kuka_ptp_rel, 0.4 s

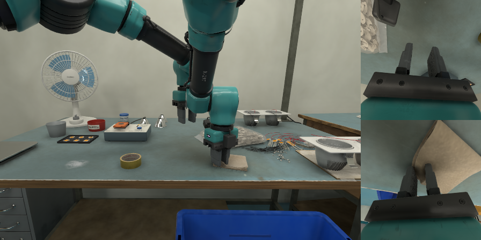R joints -12 65 75 -27 48 -29, 753 -100 17, 0 0 -100, 87 -49 0, 19. L joints -17 67 55 -21 66 -92, 800 49 122, 0 0 -100, -87 49 0, 32. Camera 223 -285 277, 82 52 -23, 53 -85 1

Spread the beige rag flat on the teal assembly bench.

R: PTP_REL {A1 0.11, A2 0.04, A3 -0.25, A4 0.09, A5 0.15, A6 -0.25}
R: GRIP(15.1)
